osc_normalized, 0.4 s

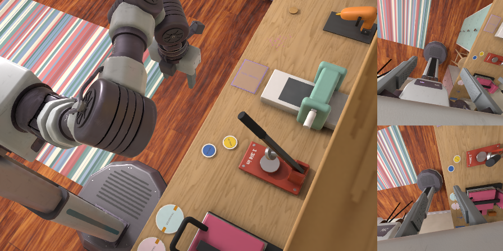R 316 -392 416, 1 8 -100, 4 -100 -8, 60. L 378 -14 566, 0 0 -100, 0 -100 0, 104. Camera -42 -734 1158, 31 31 -90, 48 -87 -14

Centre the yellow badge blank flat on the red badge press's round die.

[0.104, -0.100, -0.579, 0.080, -0.131, -0.039, -0.15, -0.003, 0.005, 0.001, 0.000, 0.000, 0.000, -1.00]
